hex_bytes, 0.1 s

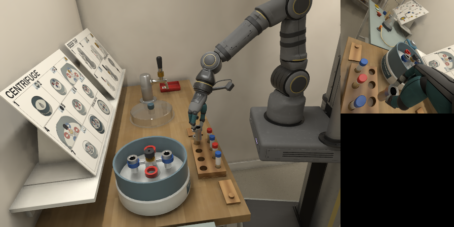R 56 435 705, 0 100 0, -66 0 -75, 14, tips 13 21 104, 13 57 105, 6 38 53. Base. Camera 563, -4 47 88, 100 9 0

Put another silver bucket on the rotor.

802842765800800800FFF800800800800800800800800800800800800
